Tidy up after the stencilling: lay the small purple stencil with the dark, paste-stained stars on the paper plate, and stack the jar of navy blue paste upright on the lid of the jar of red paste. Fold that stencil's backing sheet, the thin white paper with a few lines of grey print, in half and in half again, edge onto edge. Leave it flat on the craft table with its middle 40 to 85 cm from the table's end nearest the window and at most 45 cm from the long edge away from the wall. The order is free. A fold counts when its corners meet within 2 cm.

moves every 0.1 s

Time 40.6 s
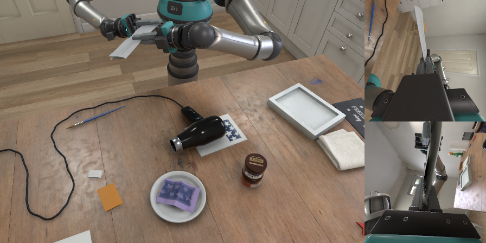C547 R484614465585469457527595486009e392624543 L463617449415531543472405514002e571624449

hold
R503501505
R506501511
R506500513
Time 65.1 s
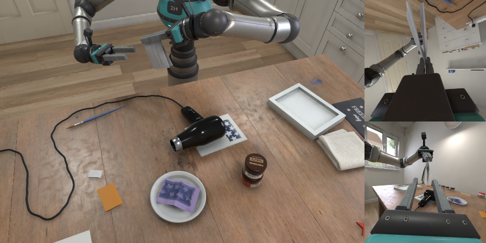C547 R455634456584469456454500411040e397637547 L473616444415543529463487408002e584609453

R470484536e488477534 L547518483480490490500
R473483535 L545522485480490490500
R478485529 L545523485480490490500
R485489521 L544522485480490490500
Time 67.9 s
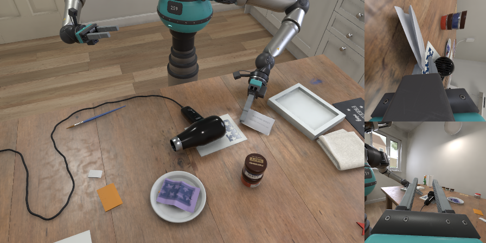C547 R441625474585469457454500411040e392624564 L554679417461551423478414455016e612621513

L490496512
L487493516501504497507
L490488515503511491500
L493487513504515488507e507456483
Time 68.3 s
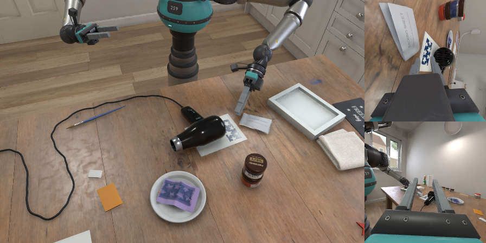C547 R441625474585469457454500411040e392624564 L549675423458556429465418456031e614614513

L496489509504515489500e503460482
L499490505503513491500
L501491503503512491500
L501491504503511491506
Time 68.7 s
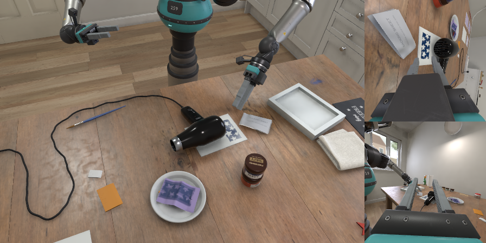C547 R441625474585469457454500411040e392624564 L549671426454566441445426460038e614595505

L502492503502510492500e492464484
L503494502502510493500e489466483
L503495501502509493500
L503495501502509493500
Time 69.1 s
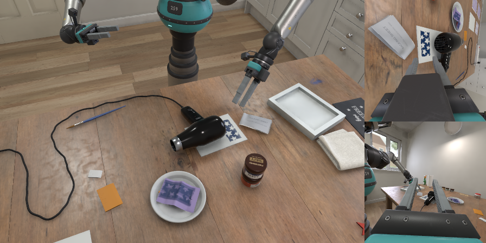C547 R441625474585469457454500411040e392625564 L550668427453573450432434467039e609580497

L504494501502509493500
L504495501503509493509
L505495501503511491500
L507496500504514490500e458465472
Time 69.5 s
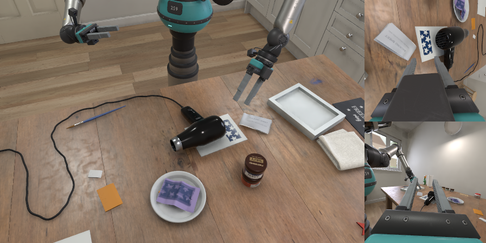C547 R441625474585469457454500411040e392625564 L552666427456580460420445477048e595562486

L508496500504515489509e459473475
L512496498505518486500e456477475
L518496495506522483510e454482474
L522497493507525481500e459490476
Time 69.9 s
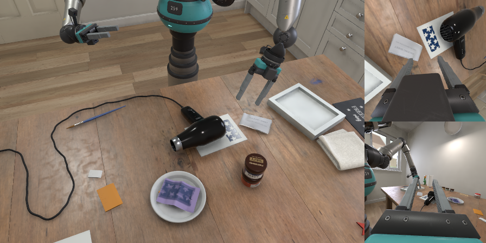C547 R441625474585469457454500411040e392625564 L558664426464590476407462496066e575551474

L524497493507525481509e474497483
L525496492506525481500e488502489
L526496491506525480505e493504491
L523497492505521483500e494504492
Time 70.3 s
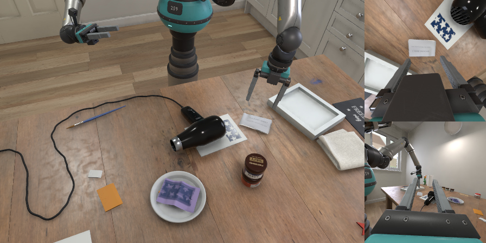C547 R441625474585469457454500411040e392625564 L568662423487599496405489531080e568551468

L517497494504516487500e495503493
L510498497502510492500e497502496
L504499498
hold
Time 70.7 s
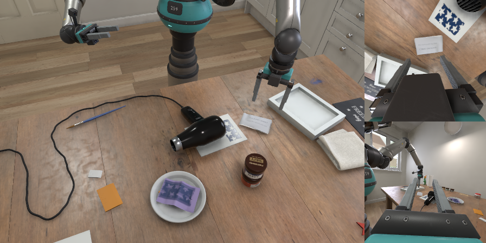C547 R441625474585469457454500411040e392625564 L573662421500600500411500545080e566552467

L500500500500500500500
hold
L499505502
L497511504e506505498
L494520505e506509494
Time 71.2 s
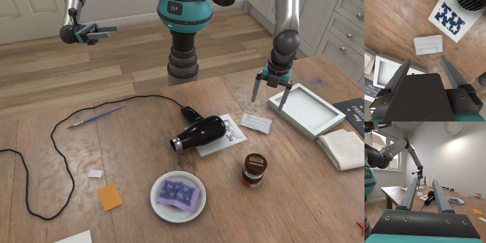C547 R441625474585469457454500411040e392625564 L573664421500600500411500545080e567553466

R500500500 L493527507e501512489
L494529507e498513487
L495525506e499513487
L497522503
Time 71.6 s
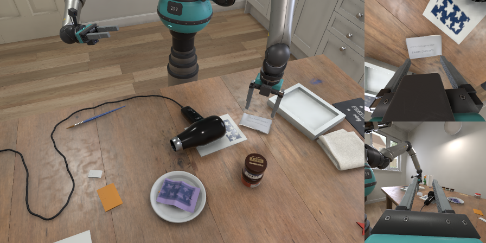C547 R441625474585469457454500411040e392625564 L570676424500600500411500545080e567559461

L499520501
L500518500
L500516500
L500511500
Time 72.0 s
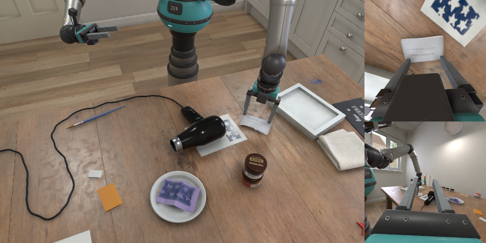C547 R441625474585469457454500411040e392625564 L570684425500600500411500545080e567564456

hold
hold
hold
L500503500
L500496500
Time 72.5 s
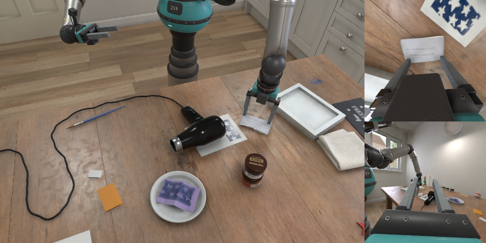C547 R441625474585469457454500411040e392625564 L570684425499600500411500545080e568564457

L500487500
L501474501
L502464503
L504461509
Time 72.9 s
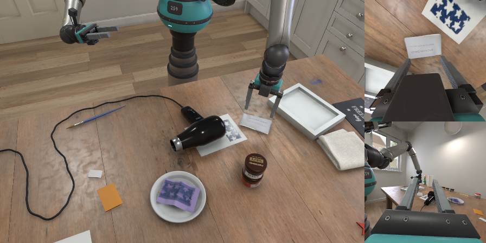C547 R441625474585469457454500411040e392625564 L570673425500600500411500545080e567557462

L507461514e505475531
L509463517501499500500e514479536
L510467518e519484537
L508476515e517490530
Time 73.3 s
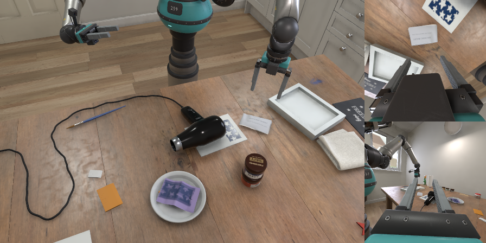C547 R441625474585469457454500411040e392625564 L574657432499600500410499545080e572547478

L505484510e511495520
L502493504e505498510
L501498501
hold
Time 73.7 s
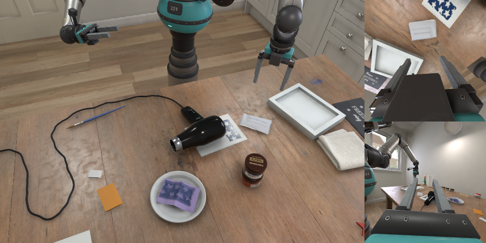C547 R441625474585469457454500411040e392625564 L575653435500600501411499545080e575546483

hold
hold
hold
hold
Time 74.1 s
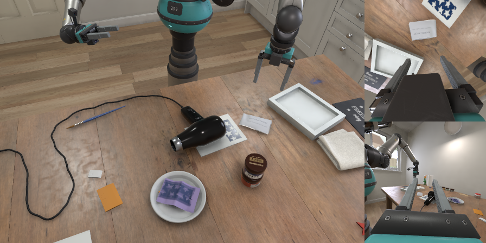C547 R441625474585469457454500411040e392625564 L575653435500600501410499545080e575546483

hold
hold
hold
hold
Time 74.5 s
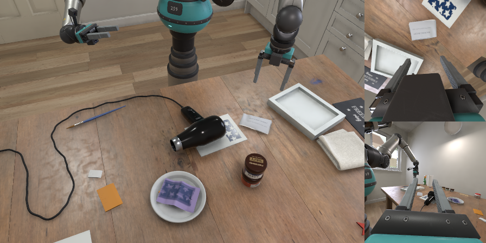C547 R441625474585469457454500411040e392625564 L575653435500600501410499545080e575546483

done
